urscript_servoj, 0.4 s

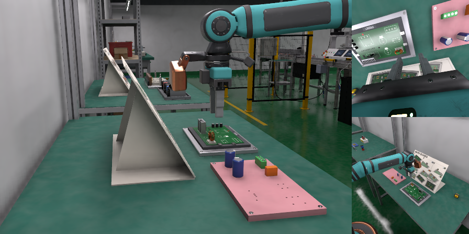R joints 12 11 85 0 84 -5, 759 -146 125, 0 -1 -100, 11 99 -1, 43. Camera 1104 711 321, -25 -94 -22, -96 26 -1
servoj([0.2037, 0.1945, 1.4817, -0.0051, 1.4594, -0.0952])
rq_move(156)

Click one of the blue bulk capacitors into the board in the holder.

servoj([0.0426, 0.1980, 1.5485, 0.0050, 1.3928, 0.0731])
